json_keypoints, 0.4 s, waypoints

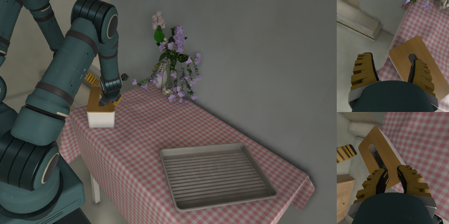R 508 179 155, 33 53 -78, 47 -81 -35, 21. L 507 384 155, 58 15 -80, 30 -95 3, 71. Camera -12 -640 779, 61 55 -57, 72 -69 11
{"right": {"points": [468.8, 115.6, 249.4, 498.7, 195.5, 162.5, 518.1, 162.0, 148.3]}, "left": {"points": [438.1, 365.3, 250.9, 520.9, 339.9, 156.1, 493.6, 427.1, 153.0]}}

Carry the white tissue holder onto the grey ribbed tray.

{"right": {"points": [501.1, 113.8, 244.9, 517.6, 198.5, 160.3, 535.8, 179.1, 149.3]}, "left": {"points": [417.2, 343.8, 249.5, 504.6, 335.0, 156.3, 463.2, 414.3, 153.0]}}
